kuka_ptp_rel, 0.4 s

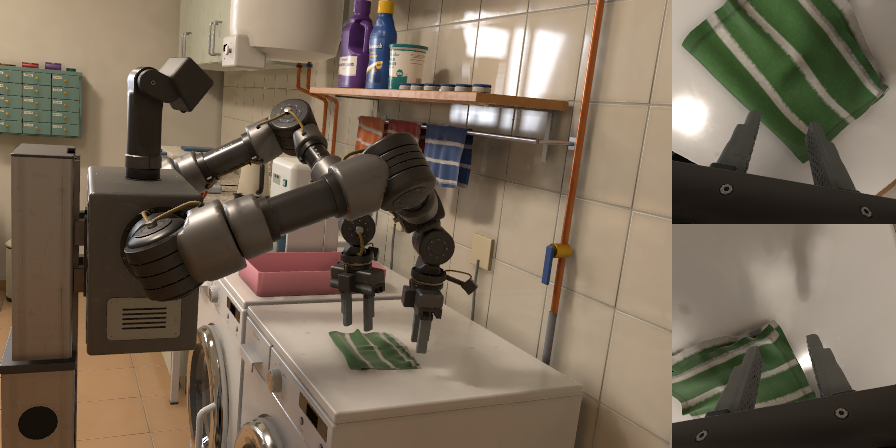R joints 116 10 -127 84 -57 30 2, 590 -123 913, 0 6 -100, -28 -96 -5, 44. L joints 123 -6 -121 98 -50 22 44, 496 -22 922, 10 -3 -99, 49 -87 8, 44. Torso joints 638. Base. Camera -50 -1242 1375, 36 92 -18, 93 -35 8

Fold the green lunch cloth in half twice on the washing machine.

R: PTP_REL {A1 -1.62, A2 -1.56, A3 -0.45, A4 -1.86, A5 0.53, A6 0.12, A7 -6.85}
L: PTP_REL {A1 -0.80, A2 -7.32, A3 0.07, A4 -3.76, A5 -0.75, A6 0.86, A7 -12.31}
SET_torso({t1 -1.0})
